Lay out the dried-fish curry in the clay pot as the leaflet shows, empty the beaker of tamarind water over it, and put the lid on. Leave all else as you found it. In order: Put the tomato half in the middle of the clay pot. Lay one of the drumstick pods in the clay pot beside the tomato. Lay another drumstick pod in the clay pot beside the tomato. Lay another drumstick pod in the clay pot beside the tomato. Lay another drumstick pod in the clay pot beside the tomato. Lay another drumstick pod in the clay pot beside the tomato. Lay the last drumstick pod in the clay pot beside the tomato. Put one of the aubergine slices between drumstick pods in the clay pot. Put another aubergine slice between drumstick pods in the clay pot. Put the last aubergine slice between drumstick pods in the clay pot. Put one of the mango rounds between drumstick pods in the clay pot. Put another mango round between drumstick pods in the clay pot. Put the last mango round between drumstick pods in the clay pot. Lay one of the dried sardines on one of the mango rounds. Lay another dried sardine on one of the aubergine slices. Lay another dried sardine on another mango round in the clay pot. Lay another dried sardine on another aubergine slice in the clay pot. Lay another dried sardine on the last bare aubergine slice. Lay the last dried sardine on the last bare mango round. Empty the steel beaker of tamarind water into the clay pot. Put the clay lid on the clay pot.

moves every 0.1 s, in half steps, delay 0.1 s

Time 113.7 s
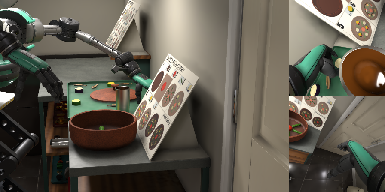C515 R427584549500600500600500491096t515488623i521606624m504606625r487607622l472604602e318540542 L504637708511599494414512550030t515484624i515423625m507457574r490460566l479461559e412566769

Lt500496500i500505500
Lt500496500i500504500
Lt500496500i500505500
Lt499500500i500501500
Lt500496499i501505499m500500499r500500499l500500499
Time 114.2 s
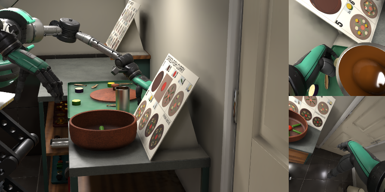C515 R427584549500600500600500491096t515488623i521606624m504606625r487607622l472604602e318540542 L504638708511599494414512550023t515480624i515427625m507457574r490460566l479461559e412566768

Lt500491498i501509498m500500497r500500497l500500497
L500494500t501488498i501510498l501500497
L500484500t501489498m500500497r500500497
L500468500t501489498i501511498m500500497r500500497l501499498
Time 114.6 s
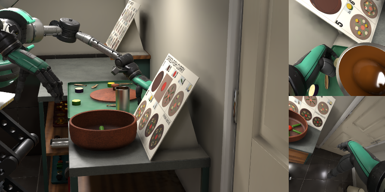C515 R427584549500600500600500491096t515488623i521606624m504606625r487607622l472604602e318540542 L504638708511599494414512550022t515479624i515429625m507457571r490460564l479461557e412566768

L498454499t501489498m500500497l500500498
L498440499500502500500m500500497r500500497l500500498e494478506
L499426497500504500500m500500497r500500497l500500498e491474508
L498412493500506500500e489474509
